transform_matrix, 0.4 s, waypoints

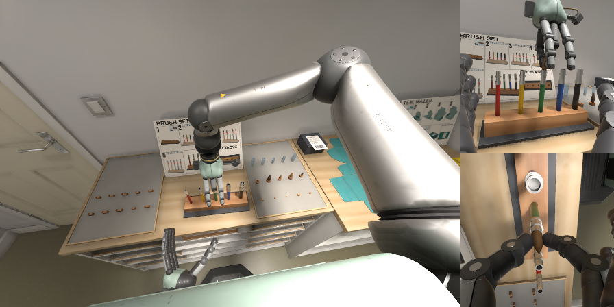R 444 8 184, -6 0 -100, -100 0 6, 7, tips 0 -13 145, 23 78 145, 0 12 146, -23 78 145. L 268 95 164, 90 -32 31, -33 -94 0, 126, tips 0 76 145, 23 -74 147, 0 -74 147, -23 -74 147. Base. Head -8 48. Camera 130 -11 701, 66 -9 -74, -14 -99 0
right matrix: 0.001 -0.998 -0.058 0.444 -1.000 -0.001 -0.002 0.008 0.002 0.058 -0.998 0.184; gripper: 0.007; thumb: 0.000 -0.013 0.145; index: 0.023 0.078 0.145; middle: 0.000 0.012 0.146; ring: -0.023 0.078 0.145
left matrix: -0.291 -0.334 0.896 0.268 0.107 -0.942 -0.317 0.095 0.951 0.004 0.310 0.164; gripper: 0.126; thumb: 0.000 0.076 0.145; index: 0.023 -0.074 0.147; middle: 0.000 -0.074 0.147; ring: -0.023 -0.074 0.147
base: 0.000 0.000 0.000
head: -0.140 0.839

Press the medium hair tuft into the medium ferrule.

right matrix: 0.001 -0.999 -0.046 0.444 -1.000 -0.001 -0.003 0.008 0.003 0.046 -0.999 0.179; gripper: 0.000; thumb: 0.000 -0.006 0.142; middle: 0.000 0.001 0.141
left matrix: -0.292 -0.334 0.896 0.268 0.102 -0.943 -0.318 0.094 0.951 -0.002 0.309 0.164; middle: 0.000 -0.073 0.147; ring: -0.023 -0.073 0.147
base: 0.000 0.001 0.000
